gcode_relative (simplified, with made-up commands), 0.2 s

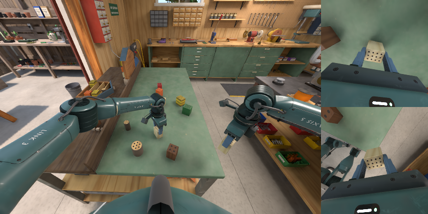R 377 -276 192, 1 0 -100, 65 -76 0, 47. L 541 15 59, 0 -1 -100, 86 50 0, 47. Base. Head 0 40. Camera 115 0 586, 77 0 -64, 0 -100 0

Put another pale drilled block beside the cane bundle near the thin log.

T1 G91 G1 X0.0 Y0.0 Z0.0 A0.0 B0.0 C0.0 S37.4
T2 G91 G1 X0.2 Y0.0 Z7.3 A0.0 B0.0 C0.0 S37.5
